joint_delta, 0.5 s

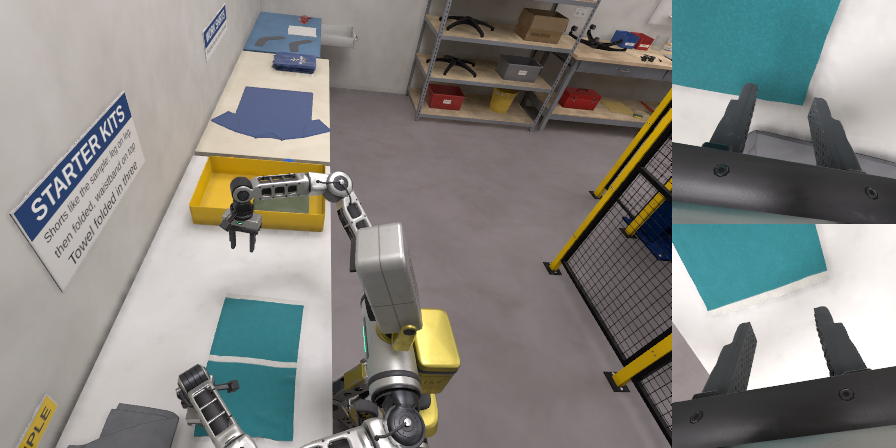R joints -36 135 39 78 133 -87 -63, 479 -323 1112, 3 15 -99, 98 -18 0, 50. L joints 92 22 -100 73 94 -81 -127, 528 104 887, 0 0 -100, -3 100 0, 44. Torso joints 378. Base. Camera 295 496 2010, -9 -72 -68, -99 3 11

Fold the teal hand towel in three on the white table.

R502498498500499500503500 L495498501494498503476500 B500500500
